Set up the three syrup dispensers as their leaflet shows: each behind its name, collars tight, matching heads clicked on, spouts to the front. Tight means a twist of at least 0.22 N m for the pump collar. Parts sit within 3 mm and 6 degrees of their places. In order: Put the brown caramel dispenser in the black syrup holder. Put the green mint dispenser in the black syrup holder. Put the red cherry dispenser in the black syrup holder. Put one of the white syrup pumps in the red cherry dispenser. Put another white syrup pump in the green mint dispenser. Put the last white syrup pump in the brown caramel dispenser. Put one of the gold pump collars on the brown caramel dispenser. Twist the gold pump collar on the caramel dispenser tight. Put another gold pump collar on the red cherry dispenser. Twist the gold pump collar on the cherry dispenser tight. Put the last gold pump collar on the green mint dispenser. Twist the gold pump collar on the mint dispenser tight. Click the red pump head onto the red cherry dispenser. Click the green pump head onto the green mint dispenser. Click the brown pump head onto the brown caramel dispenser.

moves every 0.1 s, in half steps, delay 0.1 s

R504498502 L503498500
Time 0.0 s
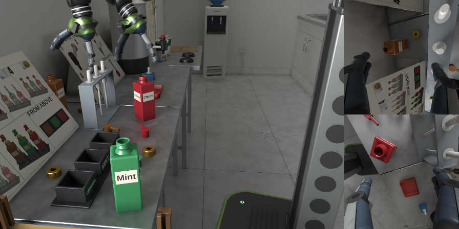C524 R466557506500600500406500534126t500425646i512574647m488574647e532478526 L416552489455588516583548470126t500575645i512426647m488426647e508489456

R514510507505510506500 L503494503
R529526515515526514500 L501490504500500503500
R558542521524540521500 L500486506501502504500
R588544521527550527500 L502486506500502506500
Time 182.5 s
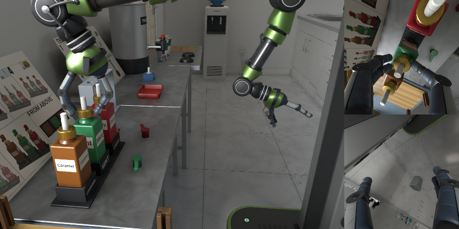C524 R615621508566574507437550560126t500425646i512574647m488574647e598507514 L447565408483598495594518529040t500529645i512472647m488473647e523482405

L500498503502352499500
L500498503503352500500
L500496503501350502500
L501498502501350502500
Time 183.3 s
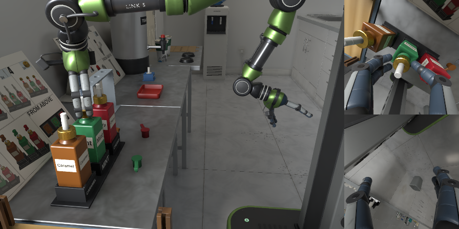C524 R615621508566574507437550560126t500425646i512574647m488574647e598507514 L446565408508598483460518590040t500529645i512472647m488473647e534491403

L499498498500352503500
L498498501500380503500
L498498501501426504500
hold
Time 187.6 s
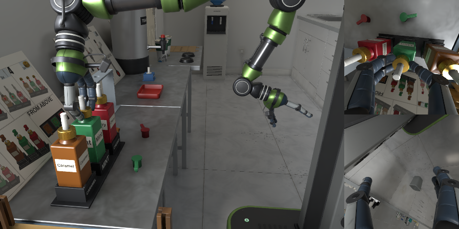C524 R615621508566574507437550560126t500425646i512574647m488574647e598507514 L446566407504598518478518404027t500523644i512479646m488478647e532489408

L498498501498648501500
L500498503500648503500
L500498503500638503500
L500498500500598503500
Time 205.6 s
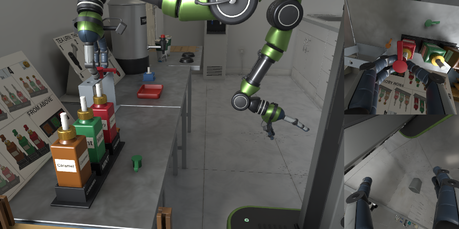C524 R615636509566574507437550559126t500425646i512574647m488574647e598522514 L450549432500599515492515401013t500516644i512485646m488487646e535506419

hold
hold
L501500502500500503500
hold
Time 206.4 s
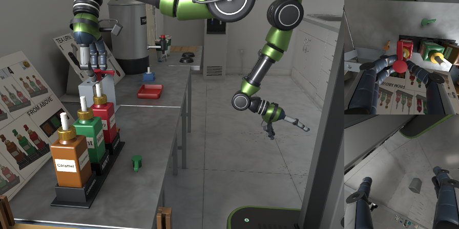C524 R615636509566574507437550560126t500425646i512574647m488574647e598522514 L450551431501599513486513402013t500516644i512485646m488487646e534504419

L501520502496510501500
L502518499
L502518499
L502516499
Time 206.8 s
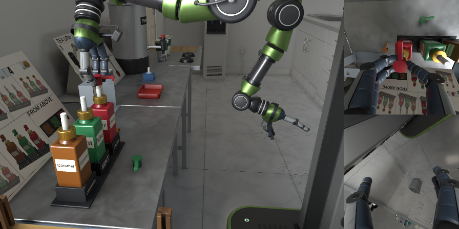C524 R615636509566574507437550560126t500425646i512574647m488574647e598522514 L449554432502599511480511403013t500516644i512485646m488487646e535505419

L502518499
L503520500
L502522499
L502522499
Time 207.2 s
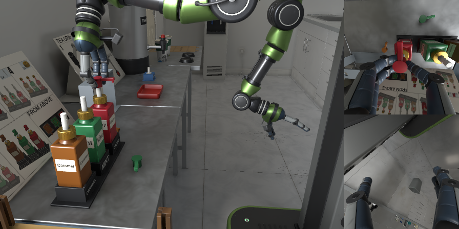C524 R615636509566574507437550560126t500425646i512574647m488574647e598522514 L449556432501599511480511403012t500515644i512485646m488487646e535505419

L503524497
hold
hold
L504506499
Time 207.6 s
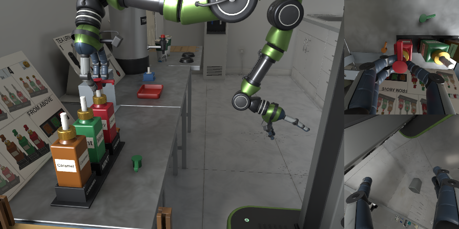C524 R615636509566574507437550559126t500425646i512574647m488574647e598522514 L449557432501599511480511403012t500515644i512485645m488487646e535505419

L504498499
L503496500
L502496499
hold
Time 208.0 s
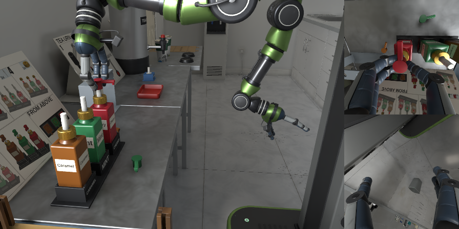C524 R615636509566574507437550560126t500425646i512574647m488574647e598522514 L449557432502599511480511403012t500515644i512485646m488487646e535505419

hold
hold
hold
hold
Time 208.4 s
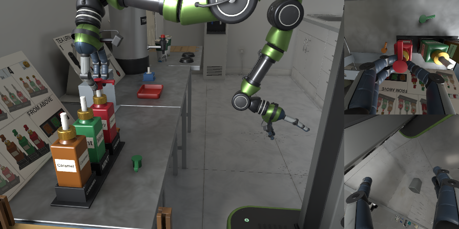C524 R615636509566574507437550560126t500425646i512574647m488574647e598522514 L449557431502599511480511403013t500516644i512485646m488487646e535505419

L503496497
hold
hold
L503498500
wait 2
Lt500490496i500509497m500509497
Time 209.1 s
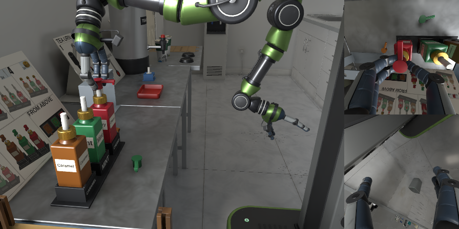C524 R615636509566574507437550560126t500425646i512574647m488574647e598522514 L450556431502599511480511403013t500516644i512485646m488487646e535505419

Lt500501500i500501500m500501500
Lt500501500i500499500m500499500
Lt500502500i500497500m500497500
Lt500503500i500496500m500496500
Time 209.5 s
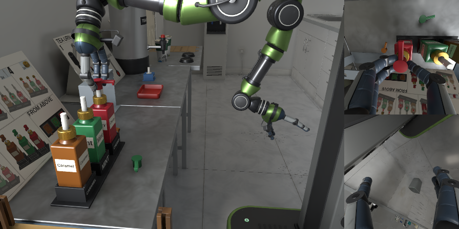C524 R615636509566574507437550560126t500425646i512574647m488574647e598522514 L449556431502599511480511403016t500518645i512484646m488486647e535505419

Lt500508500i500492500m500489500
Lt500512500i500487500m500484499
Li500491500m500488499
Lt500505501m500494500
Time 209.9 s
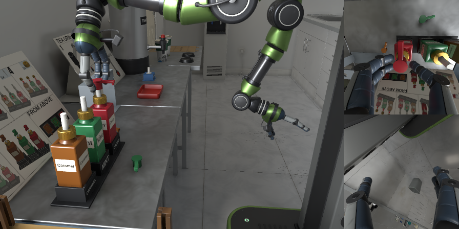C524 R615636509566574507437550560126t500425646i512574647m488574647e598522514 L449556431502599511480511403037t500528645i512473646m488473647e535505419

hold
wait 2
L502482499
L503450497
L526430490500510500500
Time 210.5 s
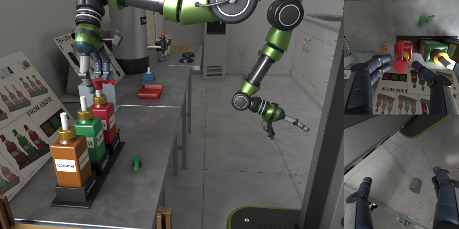C524 R615636509566574507437550560126t500425646i512574647m488574647e598522514 L449556431502599511480511403043t500531646i512471646m488470647e535505419

L567430479497524500500
L607460464496542501500
L632498453494556502500
L635540445494566502500
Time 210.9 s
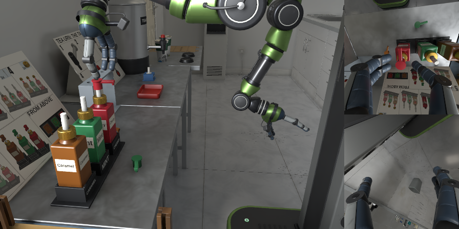C524 R615636509566574507437550559126t500425646i512574647m488574647e598522514 L455547430502599510473510404043t500531646i512471646m488470647e542510417

L623574440491572502500
L593602439493576504500
L555626444493576504500
L516640451494572505500
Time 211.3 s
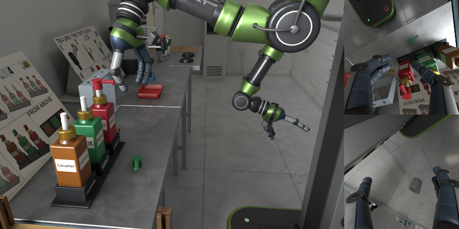C524 R615636508566574507437550560126t500425646i512574647m488574647e598522514 L477555419503600504436506424043t500531646i512471646m488470647e567520409

L485644462495566507500
L473636473498556507500
L474618483498542507500
L484586490500528506500
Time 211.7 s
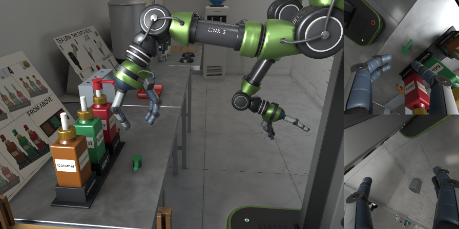C524 R615636508566574507437550560126t500425646i512574647m488574647e598522514 L477578412502600500411502454043t500531646i512471646m488470647e577522406

L492550497
hold
hold
hold
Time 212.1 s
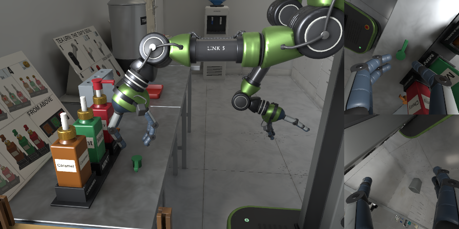C524 R615636508566574507437550560126t500425646i512574647m488574647e598522514 L475590411500600500406500465043t500531646i512471646m488470647e576522406

hold
L502498499
L502502499
L500524500
L501550502
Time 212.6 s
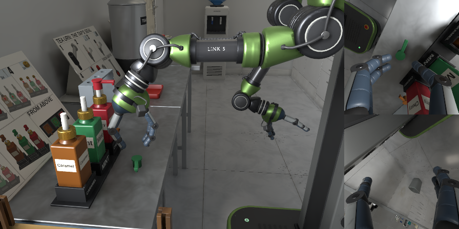C524 R615636508566574507437550560126t500425646i512574647m488574647e598522514 L475590411500600500406500465043t500531646i512471646m488470647e576522406

L501564502
L501564502
L501552502
L503540500
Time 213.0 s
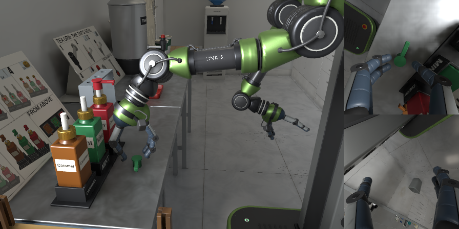C524 R615636508566574507437550560126t500425646i512574647m488574647e598522514 L474600411500600500406500465043t500531646i512471646m488470647e574521406

hold
L503510500
hold
hold
